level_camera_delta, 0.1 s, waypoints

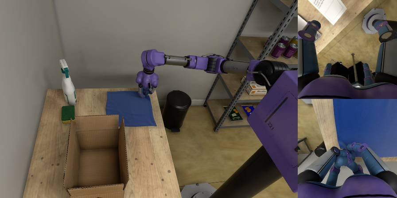R 98 920 895, 1 100 -1, -79 1 61, 0, tips 0 19 149, 12 0 179, 0 -23 112, -11 0 179. L 352 642 -31, 0 100 0, -21 0 98, 195, tips 0 110 179, 110 0 179, 0 -110 179, -110 0 179. Camera 940, 10 73 68, 99 -13 0

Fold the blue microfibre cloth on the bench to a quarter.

R492485499500512499501t500509489i493500497m500497502r505500497 L500500500
